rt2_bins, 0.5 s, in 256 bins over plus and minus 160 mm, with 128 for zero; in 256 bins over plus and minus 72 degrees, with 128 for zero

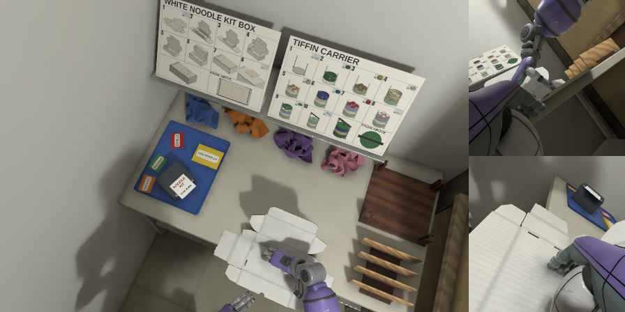R 511 2 813, 1 3 -100, 6 100 3, 96, tips 15 -17 121, 21 104 125, 4 107 124, -12 105 122. L 315 43 747, 66 -26 -70, -65 26 -71, 96, tips 15 18 121, 21 -108 123, 4 -108 124, -12 -108 121. Base. Camera 276 47 2332, 33 20 -92, 50 -86 -1

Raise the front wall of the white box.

0 128 128 127 128 128 128 12 128 129 128 128 128 128 128 129 128 128 128 128 152 130 161 132 139 128 0 128 127 128 128 129 128 128 129 129 127 126 128 128 128 128
